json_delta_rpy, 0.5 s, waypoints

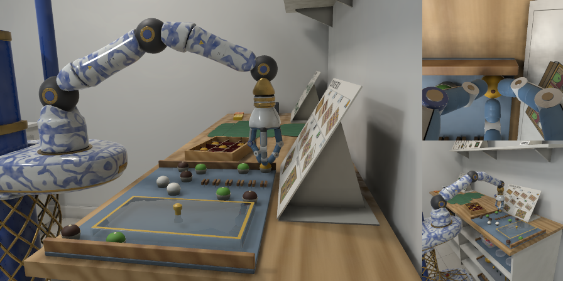R 670 25 47, 0 0 -100, 85 -52 0, 15, tips 0 -15 147, 13 8 147, -14 8 147. Base. Camera 729 -1019 307, -20 96 -19, 98 19 -4

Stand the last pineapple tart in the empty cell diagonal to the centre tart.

{"arm": {"position": {"x": -0.8, "y": -2.2, "z": -3.2}, "grip": 0.10, "index": {"index_x": 0.0, "index_y": -0.1, "index_z": 0.0}, "middle": {"middle_x": 1.0, "middle_y": 0.0, "middle_z": -1.0}}, "base": {"forward": 0.1, "left": -0.3, "turn_left": 0.0}}
